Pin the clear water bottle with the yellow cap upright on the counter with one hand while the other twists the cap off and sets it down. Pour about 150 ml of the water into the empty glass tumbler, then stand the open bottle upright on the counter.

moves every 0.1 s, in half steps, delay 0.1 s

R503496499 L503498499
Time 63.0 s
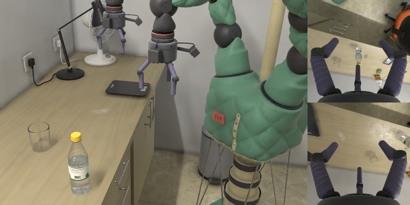C526 R464602576500600500558500418102e536512618 L508601482500600500558500418102e592517495

R503500497498500499500
R502504490495500496500
R499516476490498494500
R497530460481496488500
R493544443475494483500
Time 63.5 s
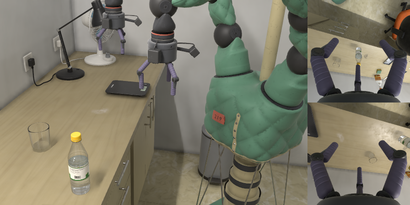C526 R464603575502600498558497419102e535513617 L508601482500600500558500418102e591517495

R492556430467492480500 L504496502
R489564417462492478500
R487570410459492479500
R487574406458494481500
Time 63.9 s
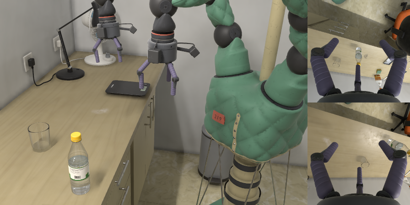C526 R462612564513597481560477423102e525518614 L508601482500600500558500418102e592517495

R487578401457496482500 L503498499
R486580399455496484500
R483580395454498485500
R483582395453500489500
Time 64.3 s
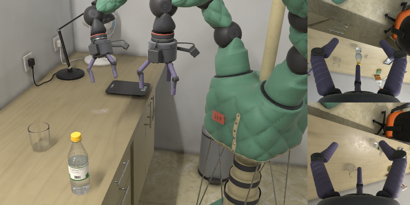C526 R458627546526586457558450436102e509533606 L508601482500600500558500418102e592517495

R483582395454504492500
R483582395455506494500
R481582395456508497500
R481582395455510499500
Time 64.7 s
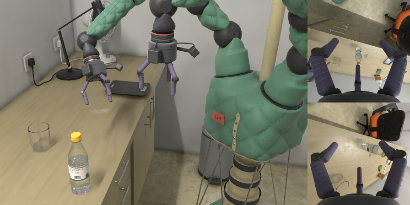C526 R455640531530573438554434448102e501545602 L508601482500600500558500418102e592517495

R481582395454514501500
R480580397455518503500
R482578397457520504500
R484574403460524507500
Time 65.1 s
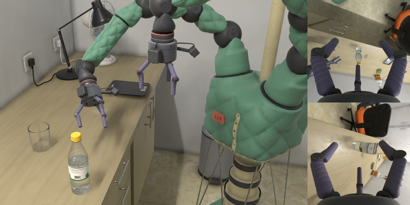C526 R451654513527554420551422464102e494564595 L508601482500600500558500418102e592517495

R484568409461528510500
R487560421466530510500
R491548433470530509500
R495534450477526508500
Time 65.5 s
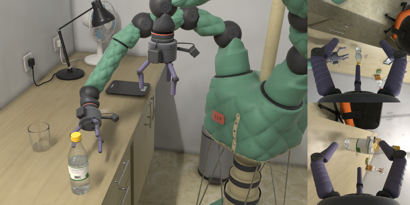C526 R448666497513536408550417475102e492582588 L508601482500600500558500418102e592517495

R497520466484520507500
R499508482
hold
hold
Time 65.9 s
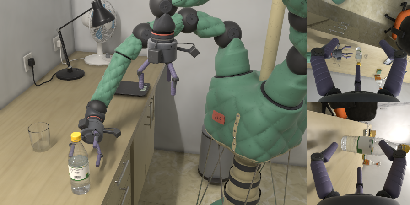C526 R447672491500526404550416477102e493589584 L508601482500600500558500418102e592517495

hold
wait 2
R504494500
R504492500
hold
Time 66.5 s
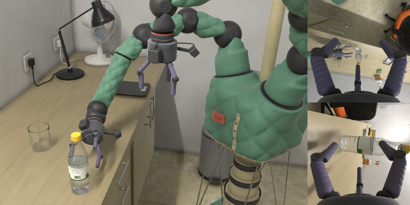C526 R447672490500526403550416477102e494589584 L508601482500600500558500418102e592517495

R504494500
hold
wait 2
R502498490
R504502476
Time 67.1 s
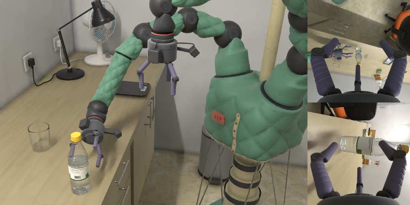C526 R447671490500526403550416477102e494589584 L508601482500600500558500418102e592517495

R503506451
R501510434
R501508425
R503506425
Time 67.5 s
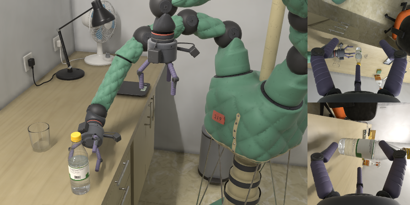C526 R447673484500526403550416477102e494592580 L508601482500600500558500418102e592517495

R502500432
R501496440
R501496455
R502496468
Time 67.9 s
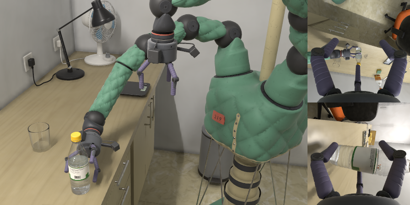C526 R447674472500526403550416477102e496597572 L508601481500600500558500418102e592517495

hold
hold
hold
R502496501500502500469
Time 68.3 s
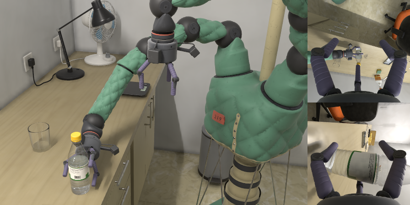C526 R447674468500526403550416477102e497599569 L508601481500600500558500418102e592517495

hold
hold
hold
hold
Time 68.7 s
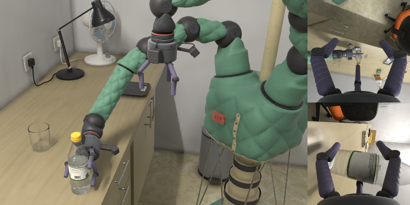C526 R447674468499526403550416477088e497599569 L508601481500600500558500418102e592517495

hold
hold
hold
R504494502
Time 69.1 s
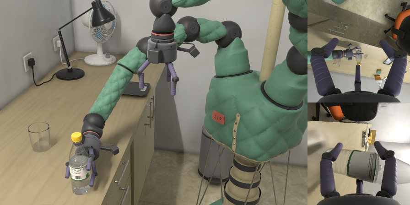C526 R447674468499526404550416477083e497599569 L508601481500600500558500418102e592517495

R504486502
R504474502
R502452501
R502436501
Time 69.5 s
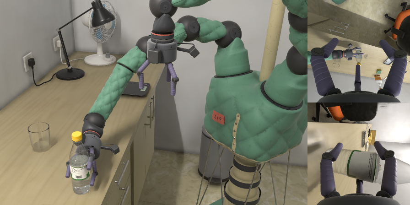C526 R447671468499526403549416477084e497596570 L508601481500600500558500418102e592517495

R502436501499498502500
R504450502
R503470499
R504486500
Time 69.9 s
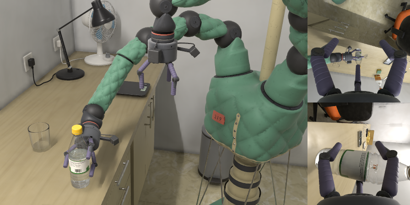C526 R447663468499526403550417477089e497589571 L508601482500600500558500418102e592517495

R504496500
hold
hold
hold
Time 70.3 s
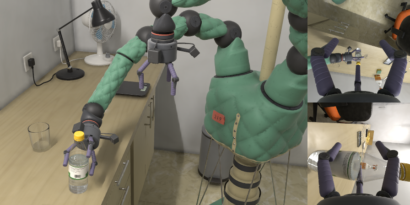C526 R447662468500526403550416477090e497589571 L508601481500600500558500418102e592517495

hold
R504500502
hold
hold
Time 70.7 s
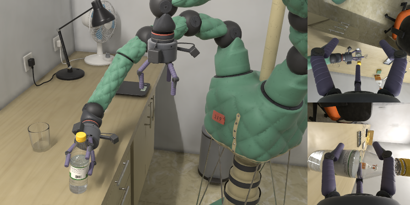C526 R447662468499526403550417478078e497589571 L508601482500600500558500418102e592517495

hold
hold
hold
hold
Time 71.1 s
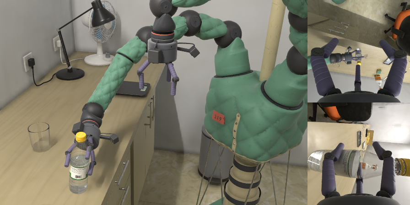C526 R447662468499526403550417478078e497589571 L508601481500600500558500418102e592517495

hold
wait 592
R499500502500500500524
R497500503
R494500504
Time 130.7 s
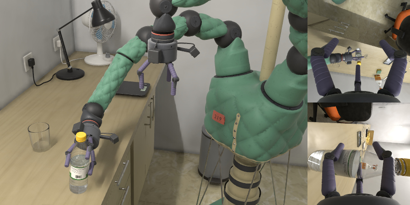C526 R447662468500526403550416478078e497589571 L508601481500600500558500418102e592517495

R491500505
R491500505
R494496504
L504496502
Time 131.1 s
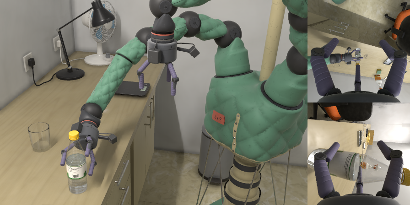C526 R445663468500526403550416477102e497590571 L508601481500600500558500418102e592517495

hold
hold
hold
hold
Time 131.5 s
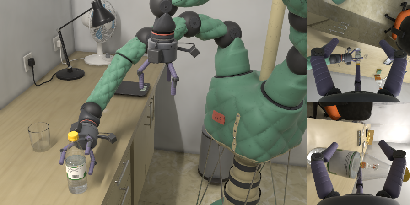C526 R445663468500526403550416477102e497590571 L508601482500600500558500418102e592517495

R502502501
R502510501
R502524501
R500534500
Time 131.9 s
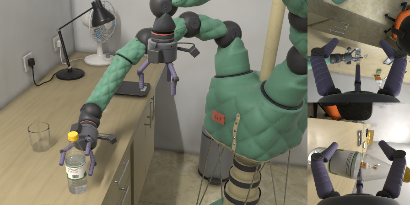C526 R445664468500526403550416477102e497591571 L508601482500600500558500418102e592517495

R500544500
R500544500
R501536503
R502524501
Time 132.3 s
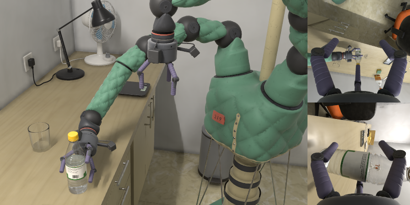C526 R445671468500526403550416478102e497598570 L508601481500600500558500418102e592517495

hold
hold
hold
R504498502500500500468
hold
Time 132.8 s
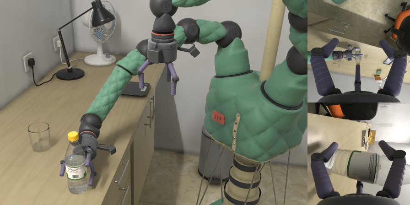C526 R444674468500526403550416478102e497601569 L508601482500600500558500418102e592517495

hold
hold
hold
hold
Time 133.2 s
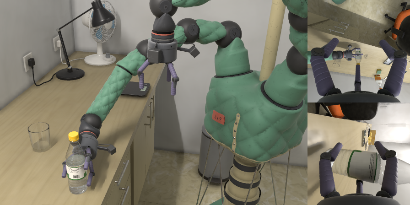C526 R445674468500526403550416478082e497601569 L508601482500600500558500418102e592517495

hold
hold
R504494500
R504486500
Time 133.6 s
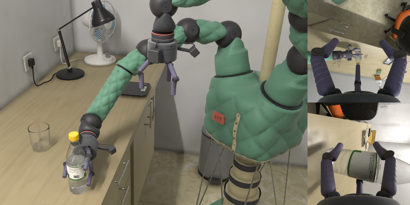C526 R444674468500526403550416477082e497601569 L508601482500600500558500418102e592517495

R504474502
R502452501
R499434502
R502436501
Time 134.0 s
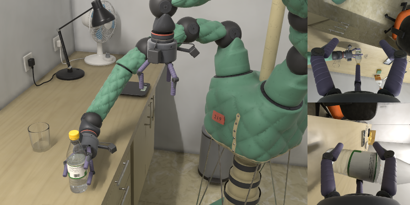C526 R445672468500526403550416477082e497598570 L508601481500600500558500418102e592517495

R502448501
R502470501
hold
hold
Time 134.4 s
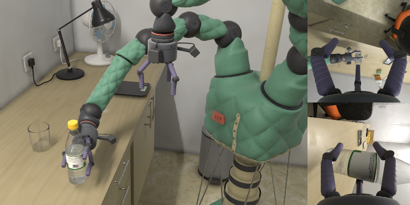C526 R445663468500526403550416477082e497591571 L508601482500600500558500418102e592517495

hold
hold
hold
R502492501
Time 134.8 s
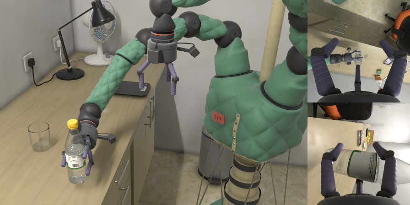C526 R445663468500526403550416478082e497591571 L508601482500600500558500418102e592517495

hold
hold
R502494512500502500500 L498498510500508500500
R498494525 L492498525500516500496
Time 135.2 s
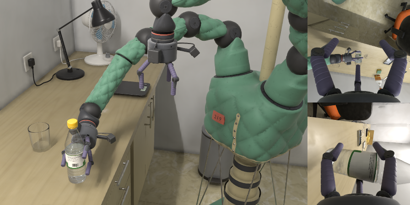C526 R444663468500526403550416478082e497590571 L508601482500600500558500418102e592517495

R495494550500506500500 L479498552500534500500
R489494573499508502500 L466500577499552502493
R489494599499510502500 L454502600499572502500
R488494618502510501500 L447504617499584502492
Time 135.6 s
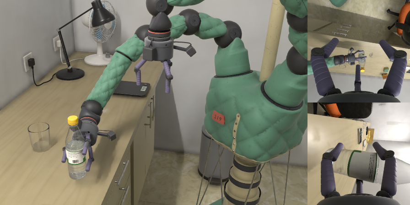C526 R443662475497526403549416476082e496587575 L505601488500600500544500410100e589517498

R492494629502512501500e489460580 L444506624500592500500
R498494631500512500500e490460582 L444506626502598501496
R507496630500512500500e494462582 L444508624502602501500
R514496629500512500500e499464582 L446510620502604501497
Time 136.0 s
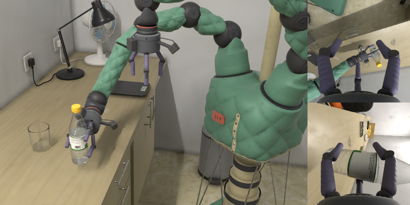C526 R442662495490526404548417472082e494580588 L495603508500600500494500400087e580519506

R523496628500514500500 L447514617500606500500
R529496629500514500500 L449516613501606503496
R536500627500514500500 L451516608501608503500
R542502623500512500500 L454516600501608503496
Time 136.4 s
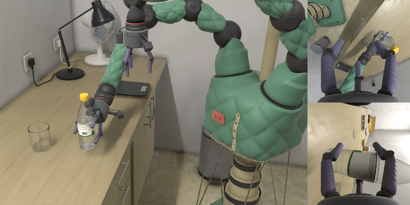C526 R445662520481526405545416468082e496572606 L484606531501600500431500427080e568525520

R550506620500512500500 L459520594502608501500
R555508618500512500500 L461522588500608500496
R563510615500512500500 L464524582502608501500
R567512610500512500500 L466526577501608503497
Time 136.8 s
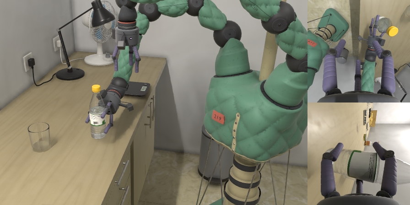C526 R451664538474526407542416465082e499569616 L478609545501600500403501474071e562531527

R569516600500510500500 L470528568501608503500
R564520587500508500500 L472530562501608503496
R553526570500506500500 L474530557499608502500
R541532552500504500500 L479532552500608500496
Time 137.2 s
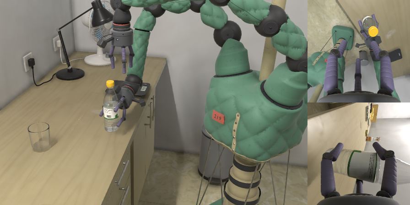C526 R462667556468526409540417462082e504568628 L472614557500600500407500536064e556538535

R530530532 L481534546500608500500
R519526517 L484536539502606501500
R510516506 L487534531502600501500
R506508502 L492530525501588503496
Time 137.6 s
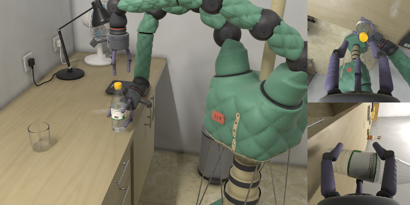C526 R467672563466526409539416462082e505572633 L468620566500600500446501584059e551546541

L498522516499566502500
L500514511499546502500
L502508505500524500500
hold
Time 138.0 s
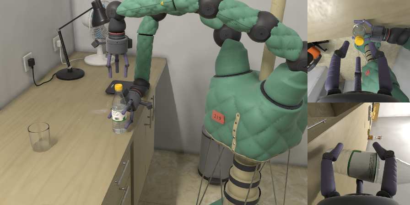C526 R468674563466526409539416462082e505573633 L466625569500600500487500599056e550550544

hold
hold
hold
hold
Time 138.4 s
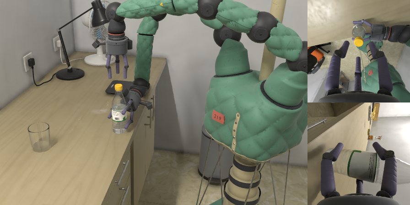C526 R468674563466526409539416461082e505573633 L466626569500600500491500600056e549551544

L505494498
L507492499
hold
L507494499
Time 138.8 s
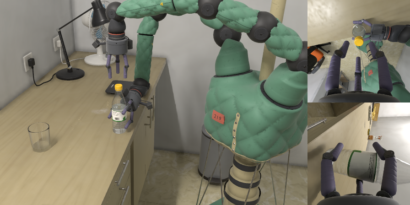C526 R468674563466526409539416461082e505573633 L466625569500600500491500600056e550550544

hold
hold
hold
L503506499
L503516499500500500495
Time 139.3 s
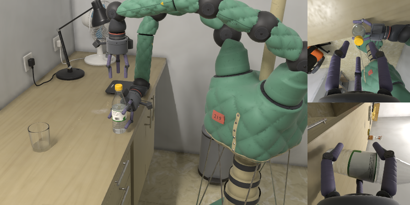C526 R468674563466526409539416461082e505573633 L467625569500600500491500600056e550550544

L503534497
L503546497502500501491
L503552497
L503548499
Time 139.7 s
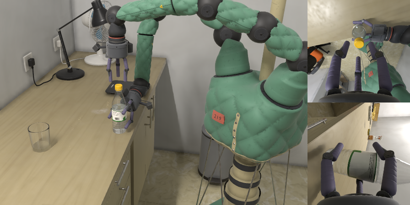C526 R468674563466526409539416461082e505573633 L466630569500600500491500600048e549551544

L504534500
L504520500
L504508500
hold
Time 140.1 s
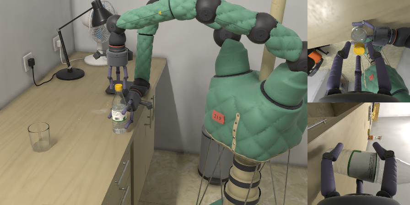C526 R468674563466526409539416461081e505573633 L466637569500600501491499600047e548554543

hold
L503496499499500502471
hold
hold
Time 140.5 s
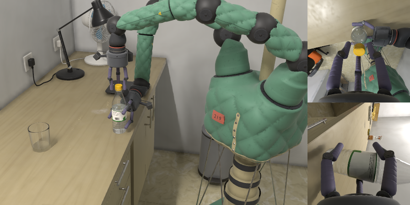C526 R468674563466526409539416461081e505573633 L466638569500600500491500600047e548554543

L504496500
hold
hold
hold
